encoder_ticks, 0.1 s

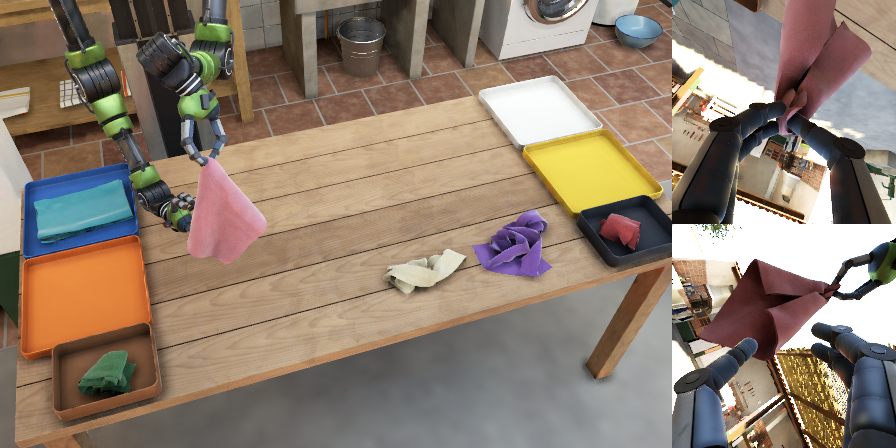R joints -20 13 31 -9 44 6, 592 -14 218, 71 34 62, -55 -27 79, 55, tips 0 -37 145, 12 36 147, -12 35 147. L joints -26 29 102 -45 -112 -54, 676 43 473, 72 -9 -69, -20 92 -33, 2, tips 0 11 145, 12 -6 146, -12 -11 146. Torso joints 823. Base. Camera 1739 4 1393, -64 20 -74, 31 95 0
1824,2196,2401,1948,2554,2119,55,0,-37,145,12,36,147,-12,35,147,1747,2379,3208,1535,773,1433,2,0,11,145,12,-6,146,-12,-11,146,823,0,0,2048

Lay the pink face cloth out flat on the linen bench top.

1824,2197,2399,1948,2556,2119,55,0,-36,146,12,36,147,-12,35,147,1747,2379,3208,1535,773,1434,0,0,4,142,12,0,144,-12,-8,145,823,0,0,2048
